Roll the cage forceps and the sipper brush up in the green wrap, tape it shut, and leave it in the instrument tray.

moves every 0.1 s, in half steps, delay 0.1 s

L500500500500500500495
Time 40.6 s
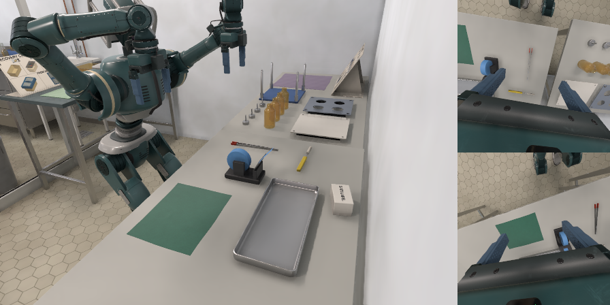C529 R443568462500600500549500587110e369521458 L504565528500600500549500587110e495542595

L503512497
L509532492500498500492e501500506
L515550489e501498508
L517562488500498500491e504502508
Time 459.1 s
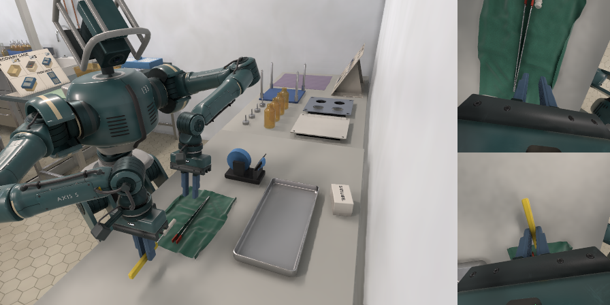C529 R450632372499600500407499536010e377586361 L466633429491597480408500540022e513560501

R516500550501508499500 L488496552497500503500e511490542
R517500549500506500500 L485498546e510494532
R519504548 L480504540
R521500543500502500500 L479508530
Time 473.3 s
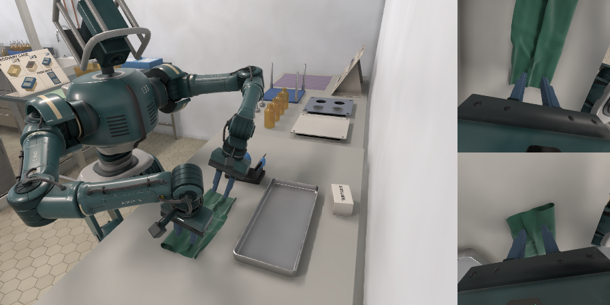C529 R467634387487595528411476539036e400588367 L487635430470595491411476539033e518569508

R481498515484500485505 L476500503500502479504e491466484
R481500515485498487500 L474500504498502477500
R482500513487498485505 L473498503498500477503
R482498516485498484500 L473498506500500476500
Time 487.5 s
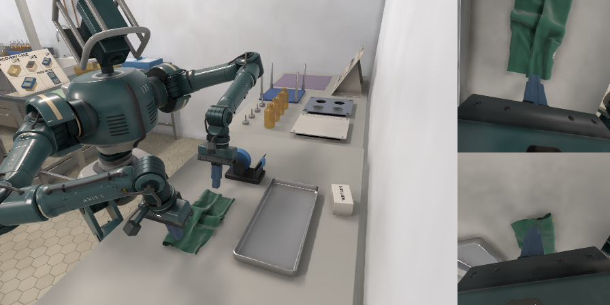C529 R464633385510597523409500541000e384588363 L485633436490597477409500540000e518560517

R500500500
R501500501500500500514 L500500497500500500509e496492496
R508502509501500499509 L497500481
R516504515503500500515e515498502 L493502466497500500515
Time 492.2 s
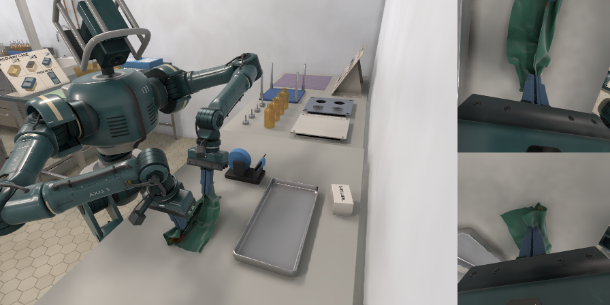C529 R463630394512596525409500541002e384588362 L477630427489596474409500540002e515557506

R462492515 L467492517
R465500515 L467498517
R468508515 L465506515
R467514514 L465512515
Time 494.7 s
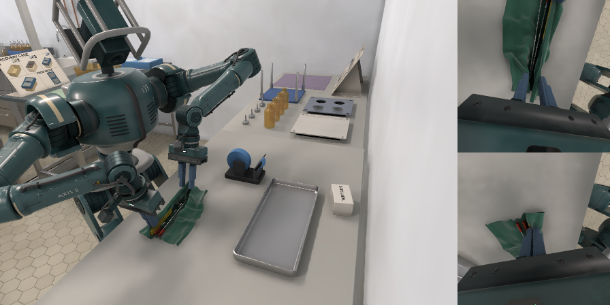C529 R443636402511596525409500541002e366589362 L464630437489596474409500540022e515555509

R480498508 L521494514
R477506510 L523494514503500500505
R475510512 L522494512
R475512512 L518496511500500500500
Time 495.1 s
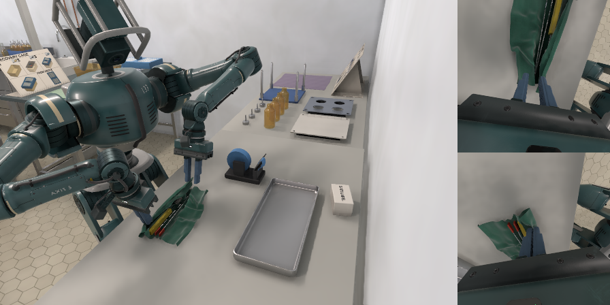C529 R438636404512596525409500541002e362589362 L469629440489596475408500540027e516555514

R475512512 L511498506500500500497
R477512510 L506500503500500500500
R487508506
R494502503
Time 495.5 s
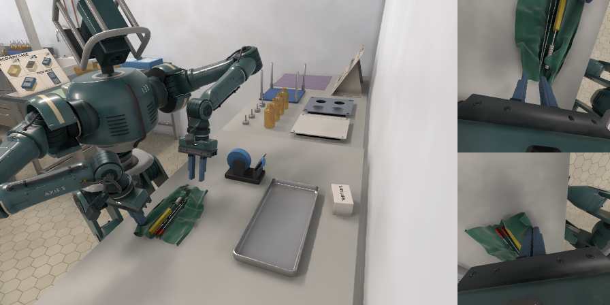C529 R434638406511596525409500541002e358589363 L470629441488596475409500540024e516555516

hold
hold
hold
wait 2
L485504484501500499497e490490471
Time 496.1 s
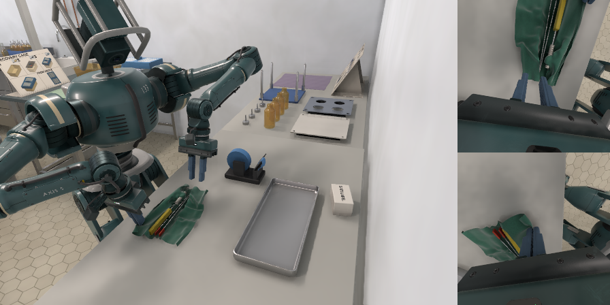C529 R433638406511596525409500541002e358589363 L470629441488596475409500540024e516555516

L472508469503500497494
L465508461506500497500
L468506462506500497497
L466508463504500499500
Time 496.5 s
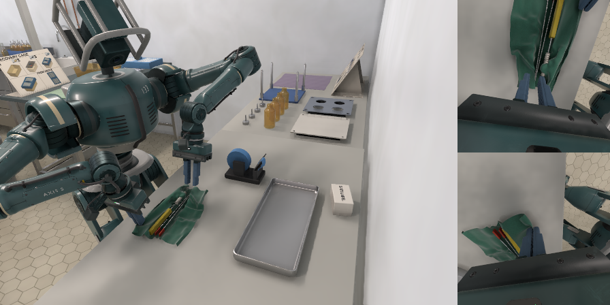C529 R433638406511596525409500541002e358590362 L465630435490597478409500540015e513554504

L465508461504500499497
L465508461504500499500
L466512463503500497500
L473518473503500497500
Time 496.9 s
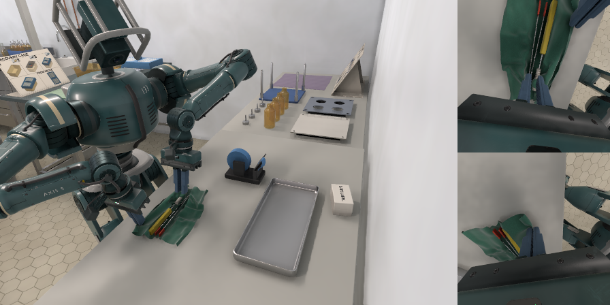C529 R433638406511596525409500541002e358590362 L458632427491598481409500541012e508554491

L482520484
L488522487
L488520487499500501503
L491514490
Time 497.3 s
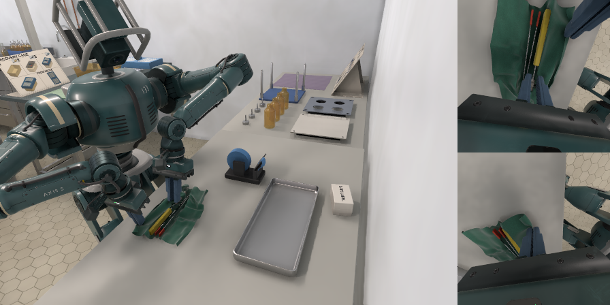C529 R433638406511596525409500541002e358590363 L454636423492598482409500540012e505557486

hold
L500502500500500500495
hold
hold
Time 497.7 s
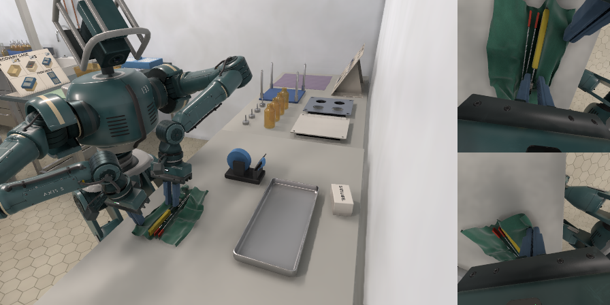C529 R433638406511596525409500541002e358590363 L453637422492598482409500541010e505557485

L500500500
hold
hold
L500504500
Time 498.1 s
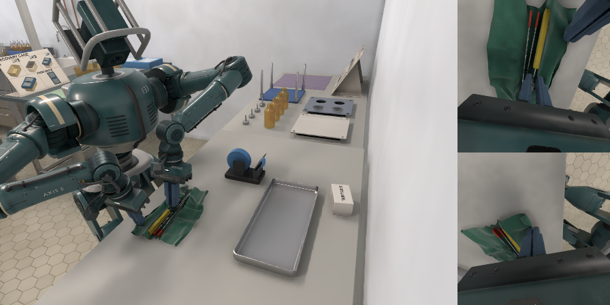C529 R433638406511596525409500541002e358590363 L453637422492598482409500541010e505557485

L501508499
L501512499
L501512499
L501516499
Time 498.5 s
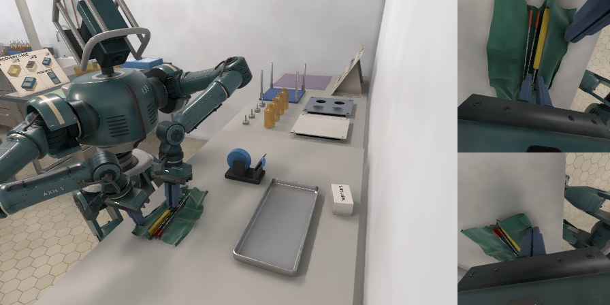C529 R433638407511596525409500541002e358589363 L453638422492598482409500541010e505558485

L503520500
L501520501
Le497502494
hold
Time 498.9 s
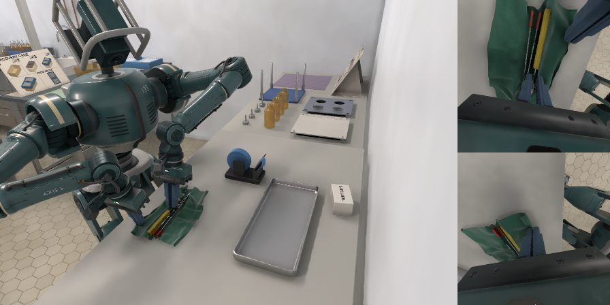C529 R433638407511596525409500541002e358589363 L453638422491598481409500541010e505558485

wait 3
R501500499
hold
hold
L501512501
L501502501
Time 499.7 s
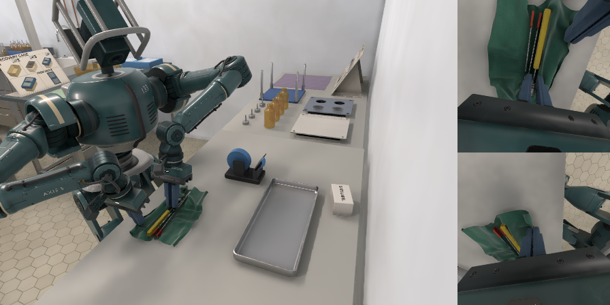C529 R433638407511596525409500541001e358589363 L453638422491598481409500540010e505557485

L501492501
L500482500500500500503
L501480510500500500503
L501488528500500500494
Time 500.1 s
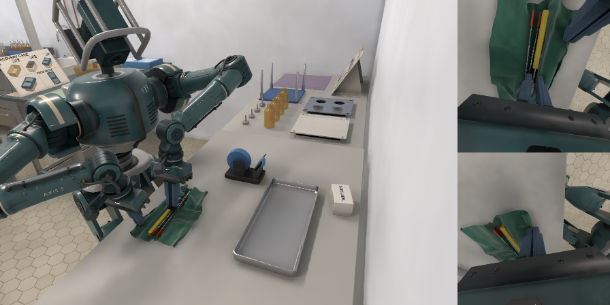C529 R433638406511596525409500541001e358589363 L453635422492598482409500540013e505556486

L505496541
L505500544500500500495
L505500544
L505500544
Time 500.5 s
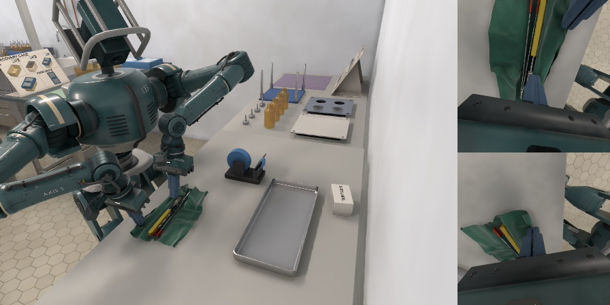C529 R433638406511596525409500541001e358589363 L454634430492598482409500541000e508554492

L504500531
L502500514
hold
hold
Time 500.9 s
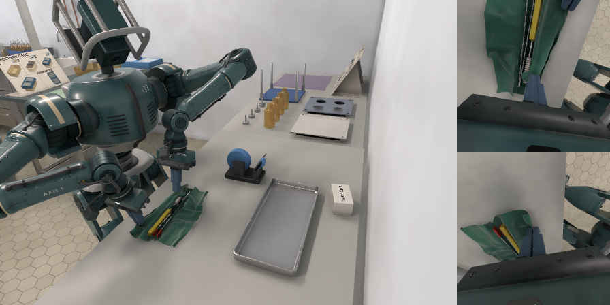C529 R433638406511596525409500541001e358589363 L455634436492598482409500541000e509553495

L501506501
L501512504
L501516507
L502514509
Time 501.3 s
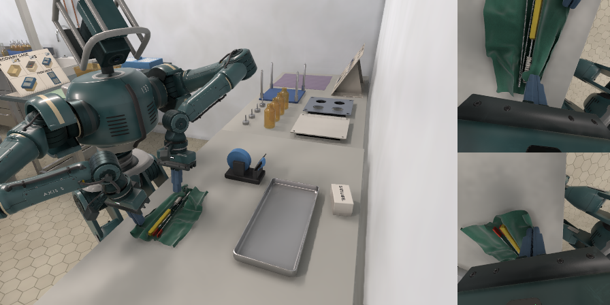C529 R433638406511596525409500541001e358589363 L455636436492598482409500541000e510554495

L503510506
hold
hold
hold
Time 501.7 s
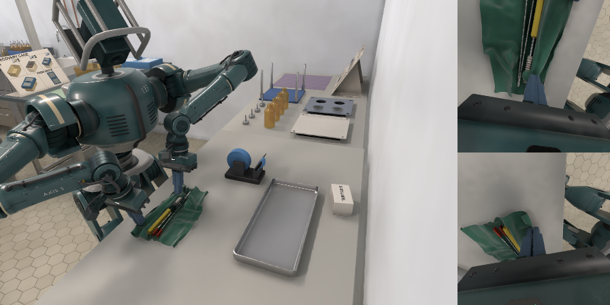C529 R433638406511596525409500541001e358589363 L455637437492598482409500540000e510555496

L500504500
L500506500
L500508500e496498496
L500508500
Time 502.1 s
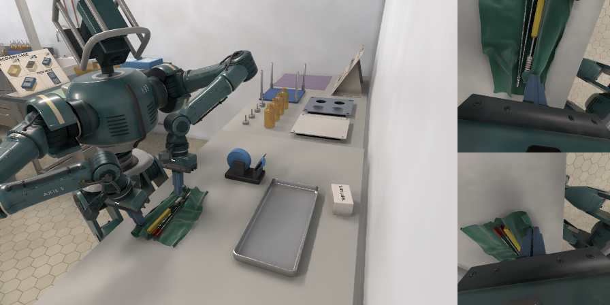C529 R433638406511596525409500541001e358589363 L455638437492598482409500541000e510555495

hold
hold
L500504500
hold
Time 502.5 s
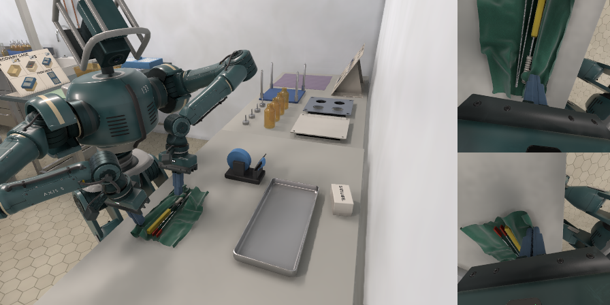C529 R433638406511596525409500541001e358589363 L455639437492598482409500541000e510555495

hold
hold
L500502500
L500504500
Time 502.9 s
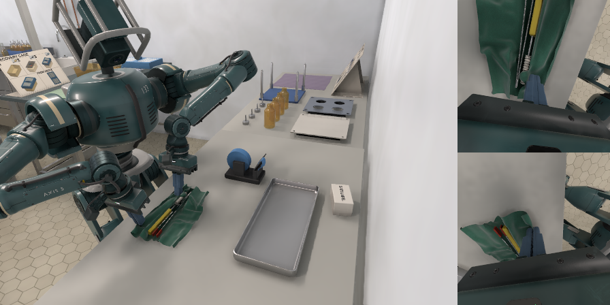C529 R433638406511596525409500541001e358589363 L455639437492598482409500540000e510555495

L500506500
L500506500
hold
hold
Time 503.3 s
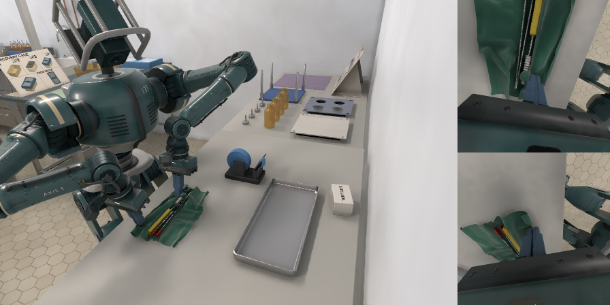C529 R433638406511596525409500541001e358589363 L455640437492598482409500541000e510556495

hold
L500492500
L501484499
L501478499
